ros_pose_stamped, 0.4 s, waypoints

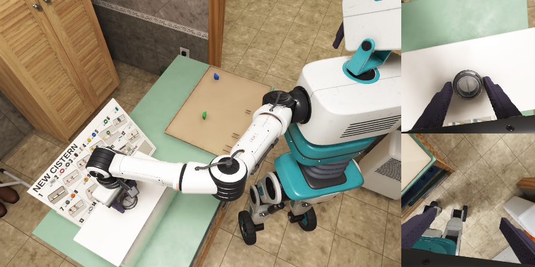R 335 -190 1179, 0 0 -100, 0 -100 0, 128. L -55 741 1018, 0 0 -100, -76 65 0, 63. Base. Camera -397 571 1849, 54 -11 -83, -21 -98 0
right_pose: {position: {x: 0.3355, y: -0.1904, z: 1.1790}, orientation: {x: 1.000, y: 0.000, z: 0.000, w: 0.000}}
right_gripper: {position: 0.1280}
left_pose: {position: {x: -0.0548, y: 0.7412, z: 1.0179}, orientation: {x: -0.417, y: 0.909, z: -0.001, w: 0.001}}
left_gripper: {position: 0.0628}
base: {forward: 0.0000, left: 0.0000, turn_left: 0.000}

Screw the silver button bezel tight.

right_pose: {position: {x: 0.3354, y: -0.1906, z: 1.1789}, orientation: {x: 1.000, y: 0.000, z: 0.000, w: 0.000}}
left_pose: {position: {x: -0.0544, y: 0.7413, z: 1.0188}, orientation: {x: -0.416, y: 0.909, z: -0.001, w: 0.002}}
left_gripper: {position: 0.0228}
